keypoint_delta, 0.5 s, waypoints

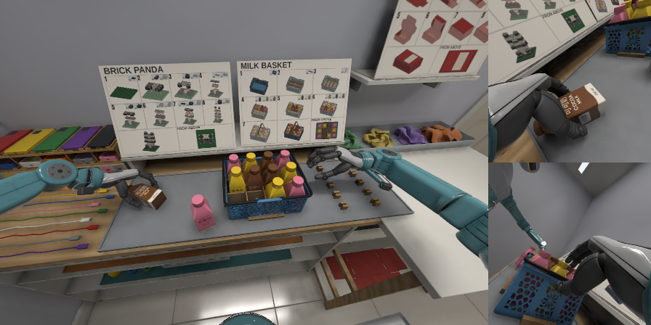R 228 378 358, -83 55 -10, -56 -82 14, 44, tips 15 17 124, 21 76 126, 4 76 125. L -344 474 332, 37 92 -13, -35 0 -94, 68, tips 15 -5 124, 21 -88 125, 4 -88 126. Camera 513, 0 69 72, 100 0 0

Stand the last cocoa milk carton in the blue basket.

R500500500t500500500i500500500m500500500 L500500500506500518493500482t500491500i500510500m500510500
